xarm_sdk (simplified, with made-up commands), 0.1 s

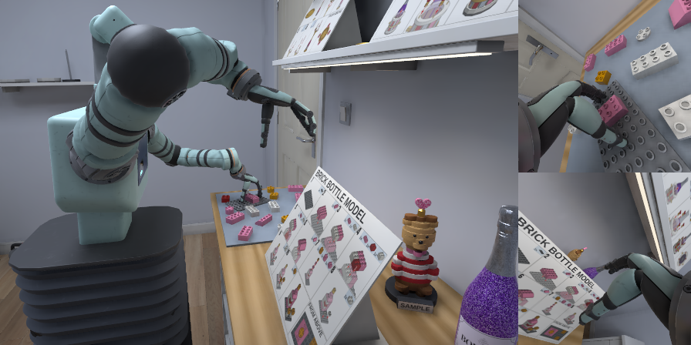R 413 -265 383, 16 -27 -95, 93 -27 23, 81, tips 13 -10 103, 18 89 104, 3 89 105. L 440 320 30, -1 1 -100, -88 -47 0, 78, tips 12 6 104, 18 -84 105, 3 -85 105. Base. Camera 228 -883 504, 19 94 -29, 98 -20 -2
right.set_servo_cartesian([412.8, -265.1, 383.1, 166.1, 12.2, 70.9])
right.set_gripper_position(850)
right.move_thumb(12.7, -10.3, 103.3)
right.move_index(17.8, 89.0, 104.3)
right.move_middle(3.4, 89.5, 105.3)
left.set_servo_cartesian([440.0, 320.3, 30.1, 179.8, 0.7, -61.8])
left.set_gripper_position(824)
left.move_thumb(12.3, 5.9, 104.3)
left.move_index(18.0, -84.5, 105.1)
left.move_middle(3.3, -85.0, 104.8)
base.move(0.0, 0.0, 0.0)

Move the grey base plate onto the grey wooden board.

right.set_servo_cartesian([412.9, -264.9, 383.2, 166.0, 12.2, 70.9])
right.move_thumb(12.6, -10.2, 103.3)
left.set_servo_cartesian([439.9, 320.3, 29.6, 179.6, 0.6, -61.8])
left.set_gripper_position(821)
left.move_thumb(12.2, 5.6, 104.3)
left.move_index(18.1, -84.3, 105.1)
left.move_middle(3.4, -84.8, 104.9)
